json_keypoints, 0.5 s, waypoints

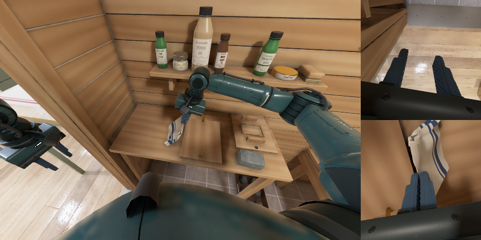R 479 -113 113, 8 21 -97, 36 90 22, 2. L 373 327 130, 0 0 -100, -84 54 0, 39. Base. Head -12 46. Camera 108 -17 513, 68 -15 -72, -21 -98 0
{"right": {"points": [469.4, -138.5, 229.7, 474.9, -123.3, 110.3, 482.9, -103.2, 115.2]}, "left": {"points": [373.0, 327.1, 249.9, 348.7, 342.6, 129.7, 398.1, 310.7, 130.0]}, "base": [0.0, 0.0, 0.000], "head": [-0.210, 0.802]}

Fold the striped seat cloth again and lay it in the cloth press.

{"right": {"points": [452.4, -176.2, 224.0, 461.3, -153.5, 106.1, 468.4, -135.7, 111.7]}, "base": [-0.1, 0.0, 0.000]}
